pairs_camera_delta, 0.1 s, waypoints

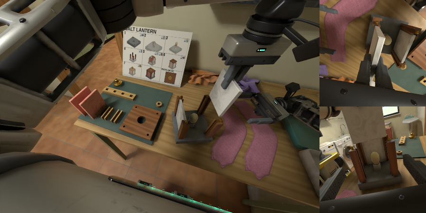R 326 4 415, -100 4 -2, -4 -79 62, 110. L 201 -66 311, 0 62 79, -100 3 -3, 10. Base. Head 14 52. Camera 470, 0 -62 -79

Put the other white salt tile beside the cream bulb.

R: position x=+0 y=+0 z=+1 | L: position x=+0 y=+2 z=+3 grip=-10 | base forward=+0 left=+0 turn_left=+0.0 | head pan=-0.5 tilt=-0.2
